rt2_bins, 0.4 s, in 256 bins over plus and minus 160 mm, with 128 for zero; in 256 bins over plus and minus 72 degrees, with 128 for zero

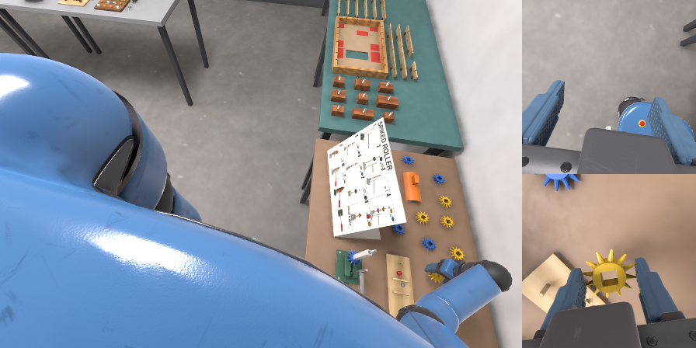R 453 -486 851, 9 -2 -100, -15 -99 0, 56. L 182 517 1056, 40 15 -91, 34 -94 0, 94. Base. Camera 84 32 1747, 39 23 -89, 51 -86 0

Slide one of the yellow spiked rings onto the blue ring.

0 113 162 178 128 125 141 120 128 128 128 128 128 128 0 128 128 128
